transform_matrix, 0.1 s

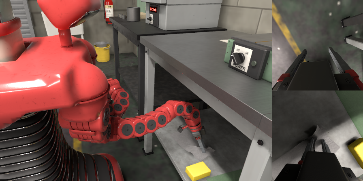R 702 -21 317, 34 -22 -91, -54 -84 0, 28. L 248 468 286, 0 0 -100, 97 -26 0, 80. Camera 123 -698 1087, 25 86 -45, 96 -28 -1
right matrix: 0.768 -0.541 0.343 0.702 -0.494 -0.841 -0.219 -0.021 0.407 -0.001 -0.914 0.317; gripper: 0.028
left matrix: 0.260 0.966 0.001 0.248 0.966 -0.260 -0.004 0.468 -0.004 0.002 -1.000 0.286; gripper: 0.080

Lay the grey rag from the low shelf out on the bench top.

right matrix: 0.769 -0.541 0.342 0.702 -0.494 -0.841 -0.220 -0.021 0.406 0.001 -0.914 0.314; gripper: 0.018
left matrix: 0.260 0.966 0.001 0.248 0.966 -0.260 -0.004 0.468 -0.003 0.002 -1.000 0.285
